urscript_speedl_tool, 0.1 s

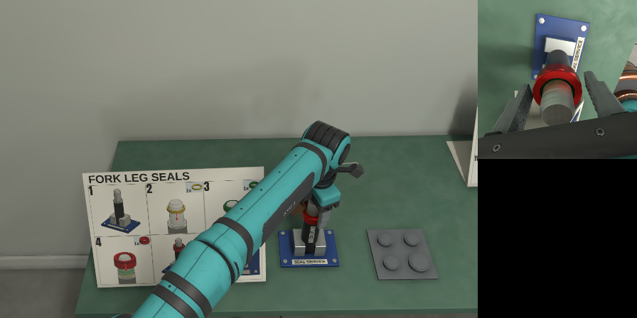R 161 877 660, 0 100 0, 39 0 -92, 66. Base. Camera 1041, -1 72 69, 100 2 0

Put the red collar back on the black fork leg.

speedl(in_tool([0.000, 0.000, 0.000, 0.00, 0.00, 0.00]), a=5)
rq_move(101)
set_base([0.000, 0.000, 0.00])
